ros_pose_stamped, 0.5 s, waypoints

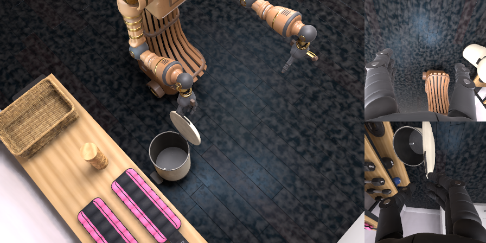R 489 -321 710, 17 -15 -97, 2 99 -15, 23, tips 0 -30 145, 23 14 147, 0 11 147, -23 12 147. L 699 237 790, 0 0 -100, 0 -100 0, 126, tips 0 76 145, 23 -74 147, 0 -74 147, -23 -74 147. Camera 1010 -748 2325, -29 21 -93, 69 73 -4
right_pose: {position: {x: 0.4894, y: -0.3209, z: 0.7104}, orientation: {x: 0.006, y: 0.993, z: -0.077, w: 0.085}}
right_gripper: {position: 0.0228}
right_thumb: {thumb_x: 0.0000, thumb_y: -0.0297, thumb_z: 0.1451}
right_index: {index_x: 0.0230, index_y: 0.0138, index_z: 0.1467}
right_middle: {middle_x: 0.0000, middle_y: 0.0108, middle_z: 0.1471}
right_ring: {ring_x: -0.0230, ring_y: 0.0124, ring_z: 0.1469}
left_pose: {position: {x: 0.6991, y: 0.2366, z: 0.7898}, orientation: {x: -1.000, y: 0.000, z: 0.000, w: 0.000}}
left_gripper: {position: 0.1261}
left_thumb: {thumb_x: 0.0000, thumb_y: 0.0758, thumb_z: 0.1449}
left_index: {index_x: 0.0230, index_y: -0.0741, index_z: 0.1465}
left_middle: {middle_x: 0.0000, middle_y: -0.0741, middle_z: 0.1465}
left_ring: {ring_x: -0.0230, ring_y: -0.0741, ring_z: 0.1465}

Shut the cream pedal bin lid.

right_pose: {position: {x: 0.4854, y: -0.2657, z: 0.6320}, orientation: {x: 0.007, y: 0.992, z: -0.091, w: 0.086}}
right_gripper: {position: 0.0075}
right_thumb: {thumb_x: 0.0000, thumb_y: -0.0207, thumb_z: 0.1450}
right_index: {index_x: 0.0230, index_y: 0.0046, index_z: 0.1468}
right_middle: {middle_x: 0.0000, middle_y: 0.0048, middle_z: 0.1471}
right_ring: {ring_x: -0.0230, ring_y: 0.0046, ring_z: 0.1469}
left_pose: {position: {x: 0.6988, y: 0.2369, z: 0.7899}, orientation: {x: -1.000, y: -0.001, z: 0.000, w: 0.000}}
